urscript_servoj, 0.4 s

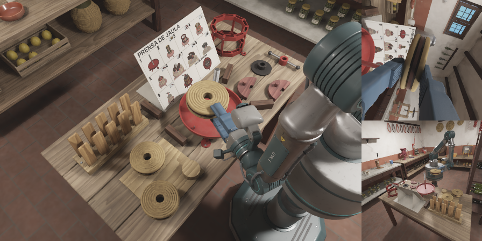R joints -66 41 138 -89 90 -91, 396 212 346, 90 -43 -1, 1 -1 100, 34. Torso joints 255. Base. Camera 171 669 1029, 35 -43 -83, -79 -62 -1
servoj([-1.1517, 0.7120, 2.4007, -1.5480, 1.5647, -1.5947])
rq_move(159)
set_torso([0.255])
set_base([0.000, 0.000, 0.0000])

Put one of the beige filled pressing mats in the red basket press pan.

servoj([-0.9409, 0.6468, 2.4550, -1.6182, 1.5790, -1.6046])
rq_move(253)
